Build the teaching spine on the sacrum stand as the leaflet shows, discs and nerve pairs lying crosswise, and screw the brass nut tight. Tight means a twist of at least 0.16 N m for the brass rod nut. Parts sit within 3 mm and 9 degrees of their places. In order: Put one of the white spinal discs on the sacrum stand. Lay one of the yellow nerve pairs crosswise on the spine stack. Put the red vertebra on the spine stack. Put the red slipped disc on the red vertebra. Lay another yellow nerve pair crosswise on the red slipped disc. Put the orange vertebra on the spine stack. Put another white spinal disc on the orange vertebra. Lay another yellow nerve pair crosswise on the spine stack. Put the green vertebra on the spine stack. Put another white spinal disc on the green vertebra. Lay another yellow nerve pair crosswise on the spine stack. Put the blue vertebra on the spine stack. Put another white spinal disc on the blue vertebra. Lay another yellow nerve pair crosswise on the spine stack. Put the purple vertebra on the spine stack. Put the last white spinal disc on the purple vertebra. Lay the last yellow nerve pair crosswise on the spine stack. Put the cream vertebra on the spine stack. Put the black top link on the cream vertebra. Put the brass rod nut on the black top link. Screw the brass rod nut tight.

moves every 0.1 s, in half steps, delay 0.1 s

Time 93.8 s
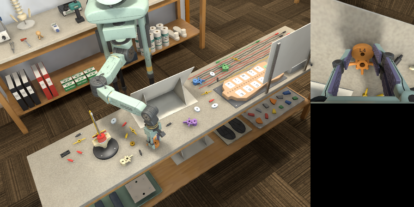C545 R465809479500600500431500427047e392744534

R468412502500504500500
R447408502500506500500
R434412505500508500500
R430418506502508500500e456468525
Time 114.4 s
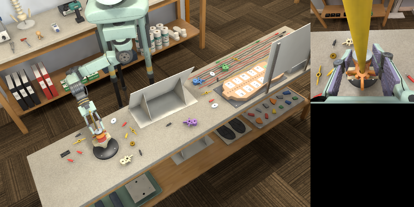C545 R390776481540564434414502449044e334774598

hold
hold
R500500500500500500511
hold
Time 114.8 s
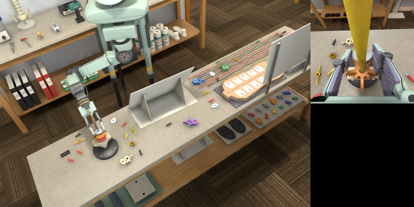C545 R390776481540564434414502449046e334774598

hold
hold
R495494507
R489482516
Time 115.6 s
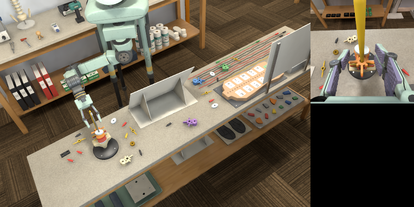C545 R383767491539565435414501449057e332770606

R444508536523498514510
R444548513531498520500
R445572499535498523510
R445578493536498525500
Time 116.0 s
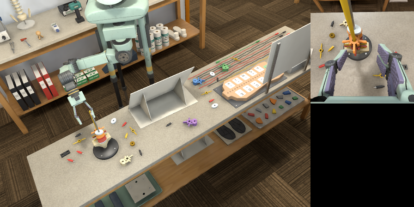C545 R371774496531581451414501448070e330761606

R446576495536498525510
R444576497538496525500
R444576497536496525511
R446576495536498525500
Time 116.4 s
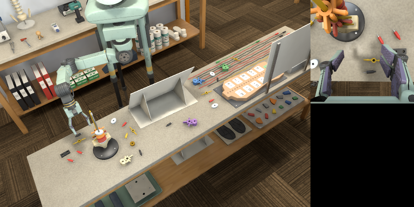C545 R359791495516596476416500446083e332754596

R450570496533498524508
R456558497529498521500
R467542498522498516500
R484524499512500510500
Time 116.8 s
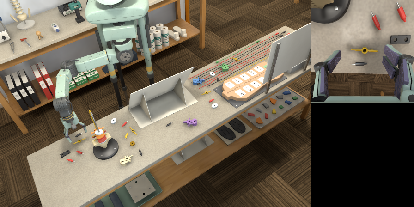C545 R350804494502600497417500444091e336751585

R494510499
hold
hold
R500500500
hold
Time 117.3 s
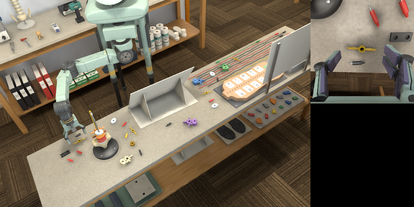C545 R349805494500600499417500445091e336751584

R500510500
R500526500
R500540502
R502548502e500528500
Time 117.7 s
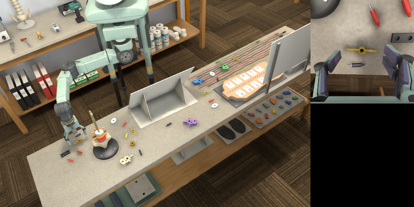C545 R349810494500600499417500445091e336753584

R502542500e502530498
R502530500e502522498
R498514500e500506500
R498506500500502500500
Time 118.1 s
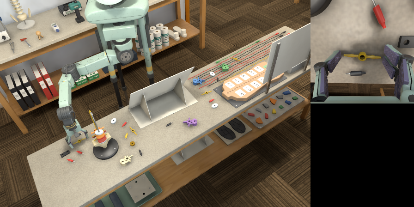C545 R349817494500600499417500445091e336758584

R500500500
hold
R500500500500500500488
R500500500
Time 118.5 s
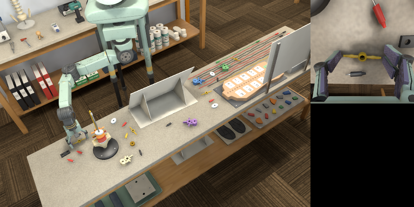C545 R349817494500600499416500446090e336757584

hold
hold
hold
hold
R500500500500500500497
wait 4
R500482500
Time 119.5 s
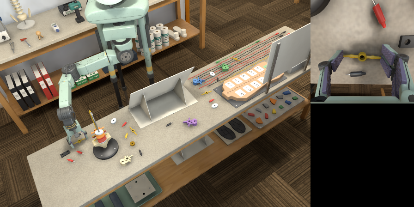C545 R349817494500600499416500446082e336757584

R502460500
R512430500500498500500
R524408497
R538398494
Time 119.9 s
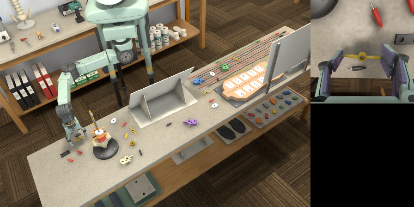C545 R351806494500600499417500445082e336750583

R547402492
R553402491502498500500
R554400493e522428477
R552404494500498500500e525424481
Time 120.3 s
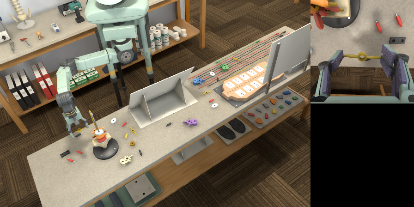C545 R361784493500600500417500444082e340737579

R551404492
R553404491500498500500
R553402491
R552404494502498500500
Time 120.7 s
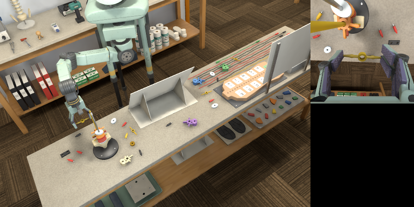C545 R373763491499600499418499443082e347724574

R552404494
R546418495500498500500
R538432494
R524458495
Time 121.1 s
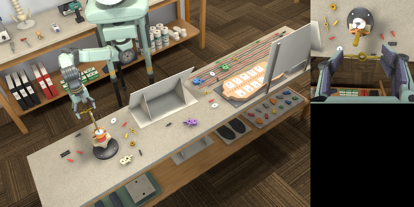C545 R383743490500600499419499442082e355715568

R512480498
R504492499
hold
hold
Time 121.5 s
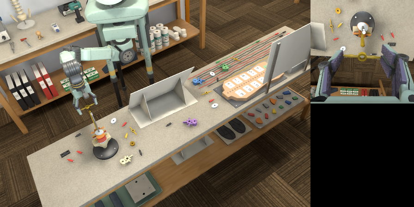C545 R385739489500600500418499442082e357713567

hold
R506504491500498500500
R513506481
R514506479
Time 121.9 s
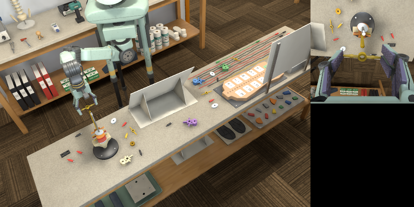C545 R387740487500600500419499441082e358713566

R511506484
R506508491
R501512496
R500514498
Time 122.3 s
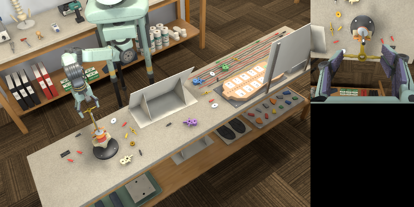C545 R388741485500600500419499441082e359714564

R500514500
R500516500
R498520500498500498500
R498526500491500494500
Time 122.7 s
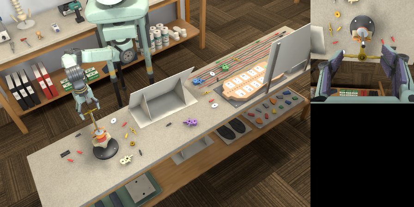C545 R388745485500600499419499441082e358716564

R498532502484500489500
R498540502476500484500
R496546503471500479500
R496546503469500480500
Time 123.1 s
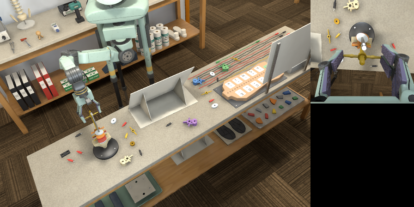C545 R388754485510598482419498441082e346725573

R496546503469500480500
R496550503469500480500
R496550503469500480500
R496556503469500480500
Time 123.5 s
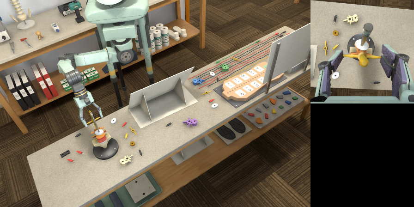C545 R387764486524589460419496442082e336741587

R496560503472500481500
R498560502481500486500
R500554502490500492500
R500538500
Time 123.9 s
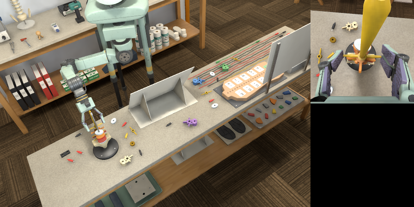C545 R387776486532579448418496443082e332757596

R500522500
R500510500
hold
hold
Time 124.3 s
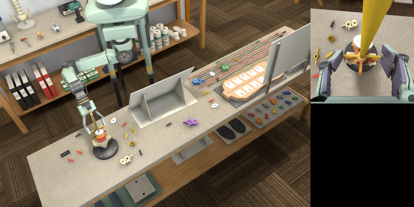C545 R387779486532579448418496443082e332759597

hold
R500500500500500500510
hold
hold
hold
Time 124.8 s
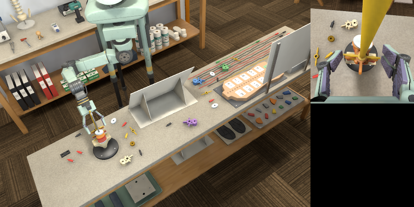C545 R387779486532579448418496443091e332759597

R500492500498504498500
R502480498493512495500
R506472491488522492500
R511472482484532489500e499508506
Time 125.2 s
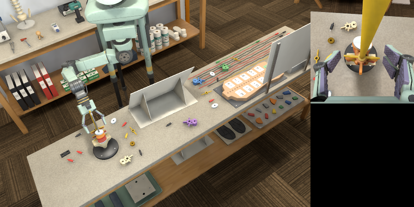C545 R387776486531576443414496449092e332759599

R513480481484532489463
R512490487486524491500
R509500492491514494500
R505506495495506495500
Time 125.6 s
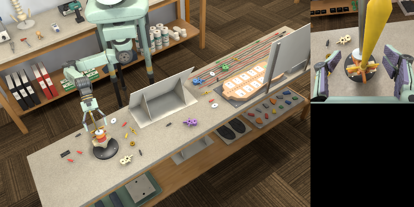C545 R390773483523567430406497467085e332761599

R503508495495504497500
R502510498495506497500
R504510497495506497500
R502512498497504496500
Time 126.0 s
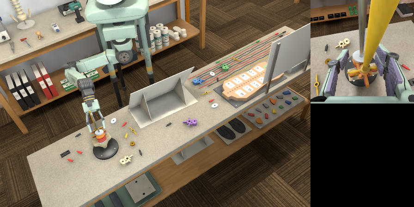C545 R391775482521564426404499472055e332764600

R502510498498504498487
hold
hold
hold
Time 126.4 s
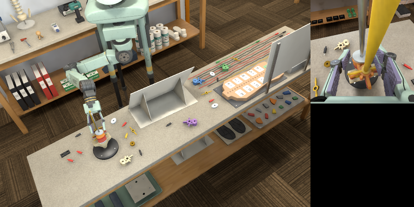C545 R391776481520563425404500474047e332766600

hold
hold
R500500500500494500500
R498500500500484500500
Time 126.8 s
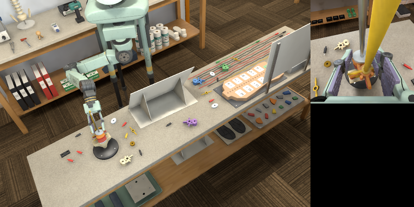C545 R391776481522563425404500472044e332766600

R496500499500476500500
R498500498500470500500
R498500498500468500500
R498500498500470498500
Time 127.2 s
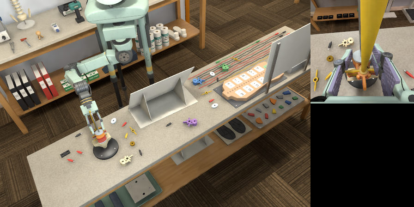C545 R390776481537563431412499453044e332768601

R498498498500476498500
R500498500500482500500
R500500500500490500500
hold
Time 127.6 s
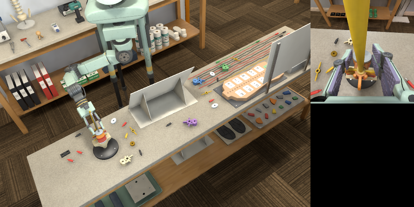C545 R390776481546562437419500441044e333769599

hold
hold
R500500500500500500512
hold
hold
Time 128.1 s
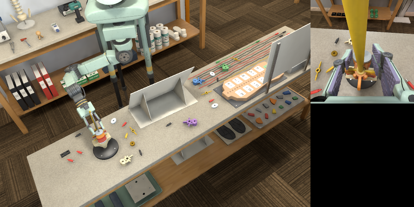C545 R390776481546562437419500441048e333770599

hold
hold
hold
R495494507
R486480519
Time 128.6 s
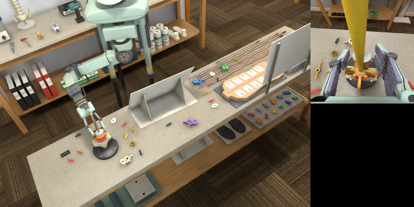C545 R390776481546562437419500441056e333769600

R469460539
R453438560
R472430575502500502500
R518438580507502503500
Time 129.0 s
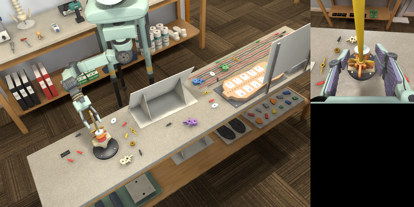C545 R383766491546562437419500441056e330765610

R563450579511504502500
R590460574515504501500
R602466569515504501500
R608468570515504501500
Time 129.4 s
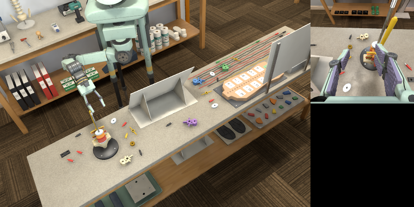C545 R397755508543568441417503444056e329752613

R604468569513504504500
R604468571513504504500
R604468569515504501500
R608466570515504501500
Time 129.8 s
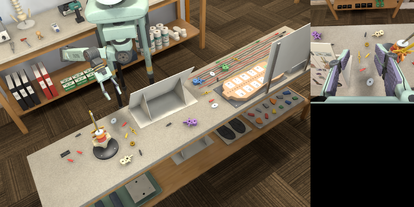C545 R420748523538575446415506448056e332733608

R606466568513504502500
R608468570513506502500
R606468570515506501500e554424422
R608466572515504501500e565452379
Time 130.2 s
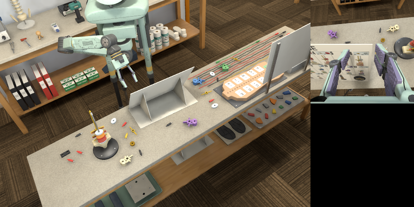C545 R443741538534580451412509454056e341712597

R606466570513504502500e584464359
R606466568513506504500e606462360
R608472570513506504500e629460370
R608480570513506504500e644464385
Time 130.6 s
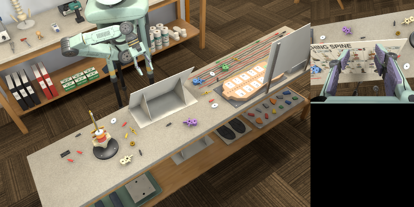C545 R465734553530585458410511459056e363703568

R606490570513506504500e657474399
R604506571513506504500e665488416
R604524571513508504504e673504426
R602540569513508504500e673524439
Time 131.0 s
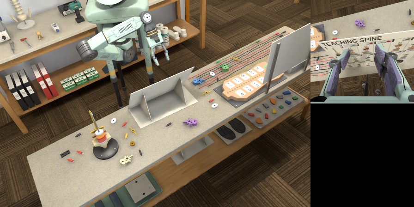C545 R488733568525590464407512465056e399699549

R601554567513506504500e674540453
R594560563511506504500e659548470
R593564565511506502497e641536492
R595568567511506502500e625522512
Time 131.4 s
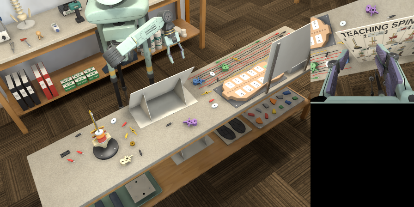C545 R510745582520594471405511472060e434707542

R590566563511506504500e619540515
R590564561511506504500e617548521
R594568563513506504500e608540531
R594566563513506502500e598532539
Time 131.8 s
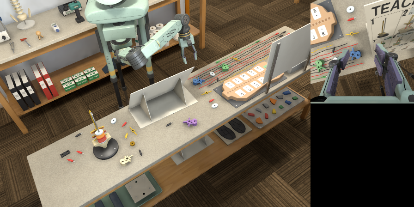C545 R530759595514596478403509478057e460715548

R592564563511506502500e591536545
R594566563511508504504
R592564561513508504500
R592564563513506504500
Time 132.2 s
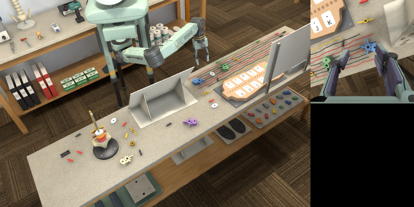C545 R550774609509598485401506485060e480723559

R594566563511506504497
R596568562511508504500
R594566561511508502500
R594566561511506502500
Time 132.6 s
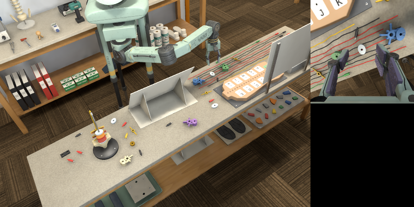C545 R571788623503600492400502491058e497734577

R587560556511506502500
R575550546509506502500
R556538534506504501500
R532522518
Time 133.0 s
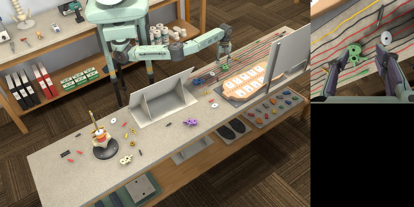C545 R588800634499600498400499496058e507743599

R515510505
R506502499502500498500
hold
hold
